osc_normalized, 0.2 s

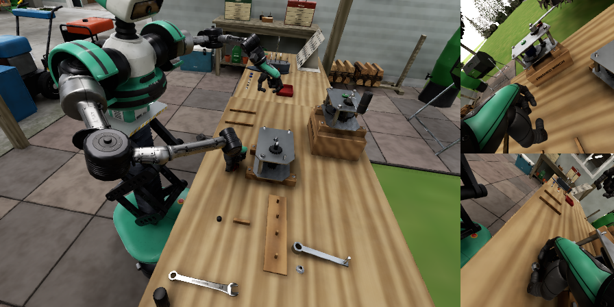R 454 -40 848, 0 1 -100, -12 99 1, 15, tips 17 26 107, 17 69 108, 6 43 74, -10 40 66, -21 39 59. L 501 300 1023, 0 0 -100, -97 -26 0, 16, tips 17 -25 106, 17 -68 107, 6 -43 74, -10 -40 66, -21 -39 60. Base. Camera 662 -687 1447, -24 74 -62, 93 35 5

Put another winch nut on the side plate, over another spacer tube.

[-0.005, -0.002, -0.007, 0.000, 0.000, 0.000, 0.67, 0.000, 0.000, 0.000, 0.000, 0.000, 0.000, 0.000, 0.000, 0.000, 0.000, 0.000, 0.000, 0.000, 0.000, 0.000, 0.000, 0.000, 0.000, 0.000, 0.000, 0.000, 0.67, 0.000, 0.000, 0.000, 0.000, 0.000, 0.000, 0.000, 0.000, 0.000, 0.000, 0.000, 0.000, 0.000, 0.000, 0.000, 0.000, 0.000, 0.000]
